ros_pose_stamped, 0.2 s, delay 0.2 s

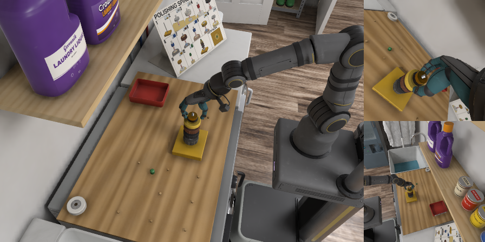R 489 92 180, -2 0 -100, 100 2 -2, 43, tips 12 12 104, 20 67 105, 5 67 105. Base. Camera 400 723 902, 13 -63 -76, -97 -23 3
pose: {position: {x: 0.4890, y: 0.0920, z: 0.1799}, orientation: {x: -0.701, y: -0.713, z: 0.006, w: 0.010}}
gripper: {position: 0.0426}
thumb: {thumb_x: 0.0125, thumb_y: 0.0116, thumb_z: 0.1040}
index: {index_x: 0.0201, index_y: 0.0667, index_z: 0.1051}
middle: {middle_x: 0.0054, middle_y: 0.0669, middle_z: 0.1051}
base: {forward: 0.0000, left: 0.0000, turn_left: 0.000}

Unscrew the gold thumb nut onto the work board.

pose: {position: {x: 0.4921, y: 0.0917, z: 0.1818}, orientation: {x: -0.945, y: -0.328, z: 0.000, w: -0.001}}
gripper: {position: 0.0432}
thumb: {thumb_x: 0.0120, thumb_y: 0.0112, thumb_z: 0.1040}
index: {index_x: 0.0201, index_y: 0.0676, index_z: 0.1050}
